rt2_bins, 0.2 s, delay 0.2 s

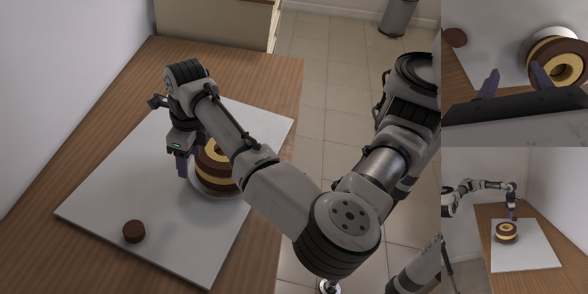R 654 136 143, 0 0 -100, 0 -100 0, 62. Base. Camera 432 614 732, 21 -66 -72, -94 -33 3

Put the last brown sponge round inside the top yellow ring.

0 144 160 113 128 128 128 111 128 128 128
